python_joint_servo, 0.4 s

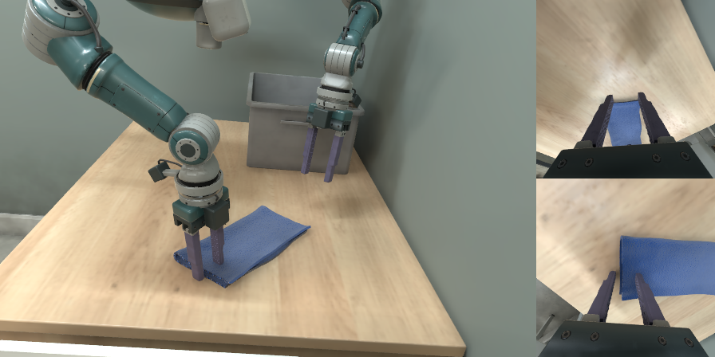R joints 50 34 -90 68 -106 53 -151, 329 -172 21, -2 16 -99, -11 98 16, 36. L joints 78 38 -120 100 73 -48 -13, 302 135 101, 2 -14 -99, 99 12 0, 45. Torso joints 511. Camera 776 -546 447, -61 68 -41, 71 69 9
right.servo_j([0.867, 0.589, -1.565, 1.184, -1.848, 0.928, -2.628])
right.gripper.move(0.036)
left.servo_j([1.360, 0.659, -2.089, 1.750, 1.280, -0.843, -0.235])
left.gripper.move(0.045)
torso.move(0.511)

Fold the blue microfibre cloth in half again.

right.servo_j([0.852, 0.564, -1.569, 1.141, -1.857, 0.905, -2.638])
right.gripper.move(0.000)
left.servo_j([1.361, 0.660, -2.089, 1.750, 1.282, -0.843, -0.237])
